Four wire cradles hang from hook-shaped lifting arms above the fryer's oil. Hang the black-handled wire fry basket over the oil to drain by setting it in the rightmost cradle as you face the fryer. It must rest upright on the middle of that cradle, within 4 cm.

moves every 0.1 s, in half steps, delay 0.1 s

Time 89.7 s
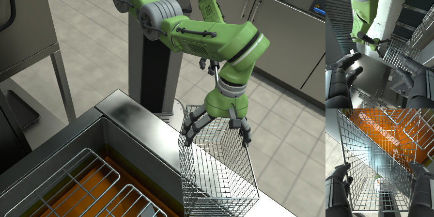C551 R546645347501598483400500495126t518428646i518572646m482573645r482426645e507613419 L554645421479471407460590481080t518548647i518452647m482452647r482548647e558654556

hold
hold
hold
hold
hold
R497494503
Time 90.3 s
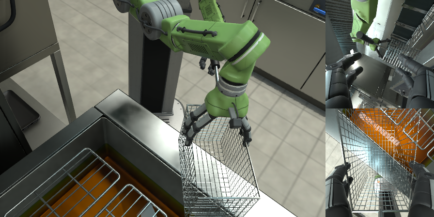C551 R546645347501598483400500495126t518428646i518572646m482573645r482426645e507613419 L554645421479471407460590481080t518548647i518452647m482452647r482548647e558655556

hold
hold
R497492503
R495492504
R491488506497502499500
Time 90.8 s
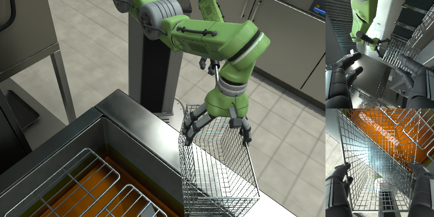C551 R546644347501598483400500495126t518428646i518572646m482573645r482426645e507612419 L554645421479471407460590481080t518548647i518452647m482452647r482548647e558655556

R490488506
R486484503500504500500t500515504m500477506r500525506
R482484503500508500500
R475482503500510500500
R469482504500512500500
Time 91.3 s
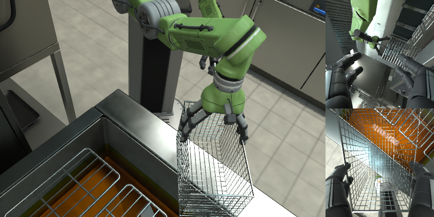C551 R542642348500598482400500500126t518428646i518572646m482573645r482427645e506612420 L554645421479471407460590481080t518548647i518452647m482452647r482548647e558654556

R462480502500514500500
R452482500498514501500
R445484496498516501500e473488502 Le501504497
R438484495500516500500e467478504 Le502506499
R431486493500518500500e464482501
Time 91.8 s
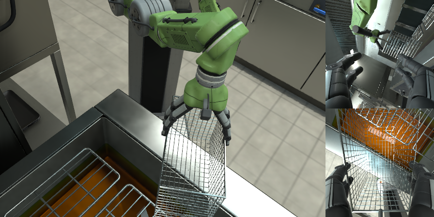C551 R530639346498598482401500514126t518428646i518572646m482573645r482427645e500611420 L554645421479471407460590481080t518548647i518452647m482452647r482548647e558655556

R425488491500518500500e463484500 Le501502497
R420490489501518502500e461486500
R416492489501520502500e460492497
R412492486498520501500e459498495
R410496484498520501500e458502493
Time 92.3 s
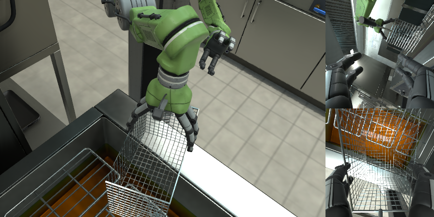C551 R509637343495598483405501531126t518428646i518572646m482573645r482427645e490608420 L554645421479471407460590481080t518548647i518452647m482452647r482548647e558655556

R410496484500520500500e459500488
R410496484501518502500e460500486
R416498484499518503500e462500485
R421500484498518501500e462500487
R426500487498516501500e464500486
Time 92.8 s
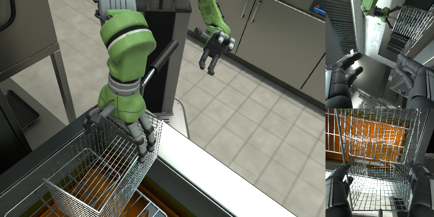C551 R485638337492598484412500548126t518428646i518572646m482573645r482427645e479609417 L554645421479471407460590481080t518548647i518452647m482452647r482548647e558655556

R433500488498514501500e469498487
R442498489498514501500t500516504m500478506r500523506e474496489
R447500491498512501500e477496490
R455500494498512501500
R464500495499510503500
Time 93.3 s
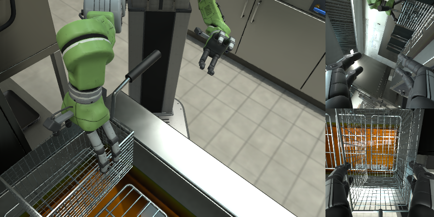C551 R467640333490598486419501559126t518428646i518572646m482573645r482427645e470608414 L554645421479471407460590481080t518548647i518452647m482452647r482548647e558655556

R471500497501506502500
R478498498500504500500
R482496499
R487496499
R494496500
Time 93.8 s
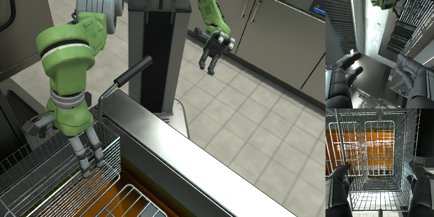C551 R460641331489599487422500563126t518428646i518572646m482573645r482427645e466608412 L554645421479471407460590481080t518548647i518452647m482452647r482548647e558655556

R499496503
hold
R501492504498500501500
hold
hold
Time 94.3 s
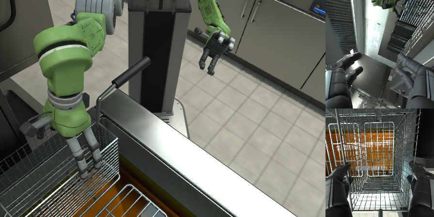C551 R459641331489598486422500563126t518428646i518572646m482573645r482427645e466608412 L554645421479471407460590481080t518548647i518452647m482452647r482548647e558655556

hold
hold
hold
R504494505
hold
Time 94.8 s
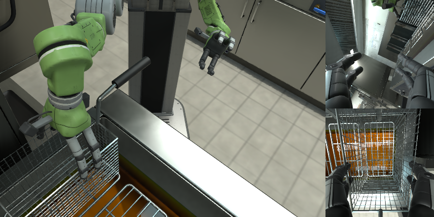C551 R459641331489598486422500563126t518428646i518572646m482573645r482427645e466608412 L554645421479471407460590481080t518548647i518452647m482452647r482548647e558655556

hold
hold
hold
R501498504i500475506m500479506
R501500502
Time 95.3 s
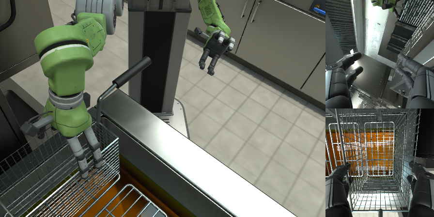C551 R460641331489598486422500563126t518428646i518572646m482573645r482427645e466608412 L554645421479471407460590481080t518548647i518452647m482452647r482548647e558655556

R501502502
R499500503
R499502503
R499502503
R499504503
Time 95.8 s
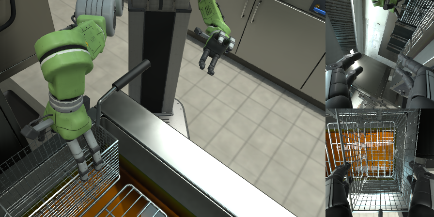C551 R459644331489598486422500563126t518428646i518572646m482573645r482427645e466610412 L554645421479471407460590481080t518548647i518452647m482452647r482548647e558655556

R499504503
R501504502
R501504504
R501504504
R501502504
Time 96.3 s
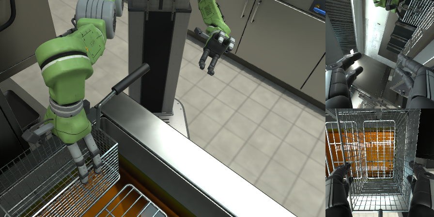C551 R459646331489598486422500563126t518428646i518572646m482573645r482427645e466612412 L554645421479471407460590481080t518548647i518452647m482452647r482548647e558655556

R501504504
R501506504
R501494504t501517504m500479506
hold
hold
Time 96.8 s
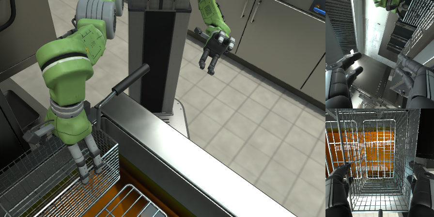C551 R459647331489599486422500563126t519428646i518572646m482574645r482427645e466612412 L554645421479471407460590481080t518548647i518452647m482452647r482548647e558655556

hold
hold
hold
R500498504t500514504i500479506m500483506r500519506
R499504503t500506502i500491503m500493503r500508503
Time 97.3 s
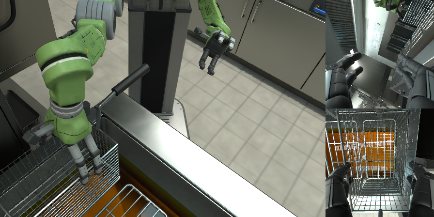C551 R459647330489598486422500563126t519428646i518572646m482574645r482427645e466612412 L554645421479471407460590481080t518548647i518452647m482452647r482548647e558655556

Rt500499500i500500501m500500501r500500501
Rt500499500i500501500m500500501r500499500
Rt500499500i500501500m500500501r500500501
Rt500499500i500501500m500499501r500500501
Rt500497499i500503499m500501500r500498500
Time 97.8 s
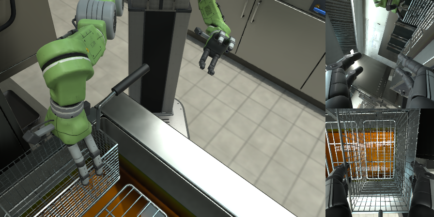C551 R459647330489598486422500563126t519425646i518576645m482579644r482422644e466613412 L554645421479471407460590481080t518548647i518452647m482452647r482548647e558655556

Rt500491494i500508495m500506496r500494496
Rt500485491i500513491m500511492r500488492
Rt500487491i500512491m500513489r500486489
R501492504t500493495i500508494m500508494r500492494
R501484504m500503498r500498498
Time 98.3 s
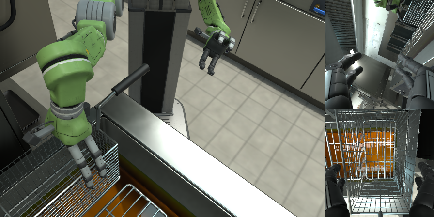C551 R459648330489598486422500563126t519410636i518589637m482590636r482409636e466613412 L554645421479471407460590481080t518548647i518452647m482452647r482548647e558655556

R501474504m500499501
R501464504
R501452504r500501501
R501444504
R501436504496500500500
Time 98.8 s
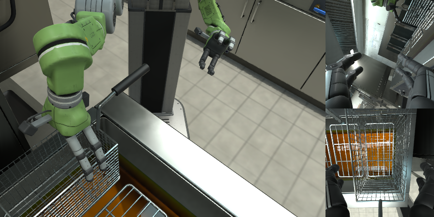C551 R459639331489598486422500563126t519409636i518591635m482591636r482409636e466607412 L554645421479471407460590481080t518548647i518452647m482452647r482548647e558655556

R501430508491500499500
R501428513487500499500
R501426513482500499500
R501426514480500497500
R502424516477500496500
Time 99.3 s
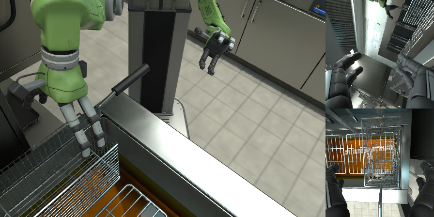C551 R460619332490596474422509562126t519409636i518591635m482591636r482409636e466600415 L554644421479471407460590481080t518548647i518452647m482452647r482548647e558655556

R504426520473500498500
R505430524471500499500
R506434526471500497500
R507438529471500497500
R506446532471500497500
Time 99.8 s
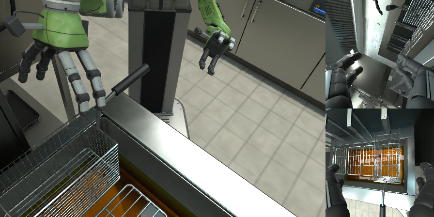C551 R461600337493586449423527557126t519409636i518591635m482591636r482409636e465602422 L554645421479471407460590481080t518548647i518452647m482452647r482548647e558655556

R508452536471500497500
R510458535471500497500
R510464535473500498500
R510470535475498497500
R509474533478498498500
